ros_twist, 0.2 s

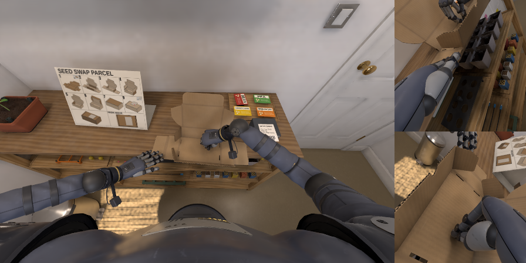R 447 -55 837, 10 -1 -99, 11 99 0, 0, tips 11 46 123, 21 44 123, 3 53 126, -13 51 122, -28 53 110. L 330 238 812, 14 -13 -98, -65 73 -19, 27, tips 55 -104 74, 26 -141 100, 4 -150 106, -18 -145 97, -40 -123 85. Base. Head 0 56. Camera 121 0 1465, 56 0 -83, 0 -100 0

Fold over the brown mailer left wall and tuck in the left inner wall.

right_twist: {linear: {x: 0.001, y: -0.002, z: -0.009}, angular: {x: 0.00, y: 0.00, z: 0.00}}
right_gripper: {position: 0.000}
right_thumb: {thumb_x: 0.000, thumb_y: 0.012, thumb_z: -0.006}
right_index: {index_x: -0.005, index_y: -0.011, index_z: -0.003}
right_middle: {middle_x: 0.000, middle_y: 0.000, middle_z: 0.000}
right_ring: {ring_x: 0.000, ring_y: 0.000, ring_z: 0.000}
right_little: {little_x: 0.000, little_y: 0.000, little_z: 0.000}
left_twist: {linear: {x: -0.036, y: -0.033, z: -0.030}, angular: {x: -0.11, y: -0.15, z: 0.27}}
left_gripper: {position: 0.027}
left_thumb: {thumb_x: 0.000, thumb_y: 0.000, thumb_z: 0.000}
left_index: {index_x: 0.000, index_y: 0.000, index_z: 0.000}
left_middle: {middle_x: 0.000, middle_y: 0.000, middle_z: 0.000}
left_ring: {ring_x: 0.000, ring_y: 0.000, ring_z: 0.000}
left_little: {little_x: 0.000, little_y: 0.000, little_z: 0.000}
cmd_vel: {linear: {x: 0.000, y: 0.000}, angular: {z: 0.00}}
head: {pan: 0.00, tilt: 0.00}
